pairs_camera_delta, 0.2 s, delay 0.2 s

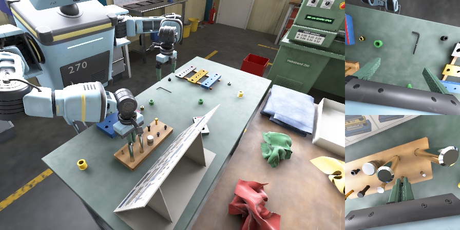R -172 108 776, -4 74 67, -62 50 -60, 7. L -34 -224 1009, -5 74 67, 62 -50 60, 110. Base. Camera 660, 4 -74 -67

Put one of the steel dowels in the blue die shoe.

R: position x=-19 y=-58 z=+19 rotation rx=+0.0 ry=-0.9 rz=-0.2 grip=-7 | L: position x=+0 y=+0 z=+0 | base forward=+0 left=+0 turn_left=+0.0
